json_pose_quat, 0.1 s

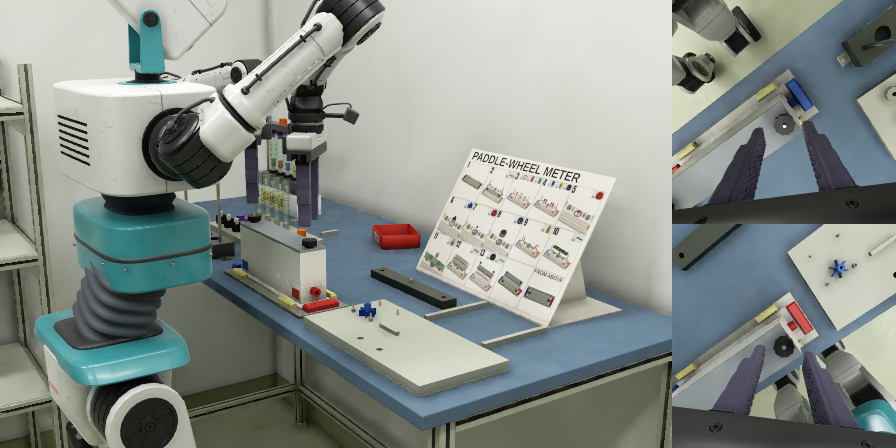R 347 -77 183, 0 0 -100, -72 -70 0, 46. L 356 167 182, 0 0 -100, 50 86 0, 46. Base. Camera -457 -1385 550, 54 81 -24, 83 -55 -1
{"right": {"position": [0.347, -0.077, 0.183], "rotation": [0.000, -0.921, 0.389, -0.001], "gripper": 0.046}, "left": {"position": [0.356, 0.167, 0.182], "rotation": [0.001, 0.260, 0.966, 0.001], "gripper": 0.046}, "base": [0.000, 0.000, 0.000]}

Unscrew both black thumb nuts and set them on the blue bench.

{"right": {"position": [0.347, -0.077, 0.166], "rotation": [0.000, -0.921, 0.389, 0.000]}, "left": {"position": [0.357, 0.167, 0.166]}}
